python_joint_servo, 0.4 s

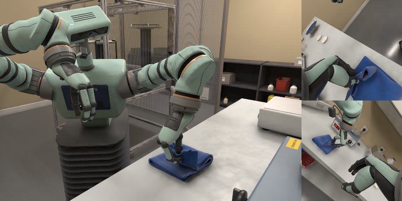R joints 132 36 -75 77 -111 81 -169, 589 96 1018, 0 0 -100, 76 65 0, 33, tips 13 16 104, 18 62 105, 3 62 105. L joints -50 146 74 67 151 -89 -4, 613 303 918, -23 26 -94, -61 71 35, 0, tips 13 -29 105, 19 -42 105, 3 -40 105. Torso joints 93. Camera 1035 221 1181, -96 6 -29, 6 100 0
right.servo_j([2.309, 0.624, -1.311, 1.344, -1.929, 1.419, -2.953])
right.gripper.move(0.033)
right.move_thumb(0.013, 0.016, 0.104)
right.move_index(0.018, 0.062, 0.105)
right.move_middle(0.003, 0.062, 0.105)
left.servo_j([-0.879, 2.545, 1.289, 1.167, 2.632, -1.546, -0.068])
left.gripper.move(0.000)
left.move_thumb(0.013, -0.029, 0.105)
left.move_index(0.019, -0.042, 0.105)
left.move_middle(0.003, -0.040, 0.105)
torso.move(0.093)

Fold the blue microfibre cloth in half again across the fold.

left.servo_j([-0.885, 2.544, 1.294, 1.167, 2.629, -1.520, -0.075])
left.move_thumb(0.017, -0.067, 0.085)
left.move_index(0.013, -0.017, 0.090)
left.move_middle(0.005, -0.030, 0.099)
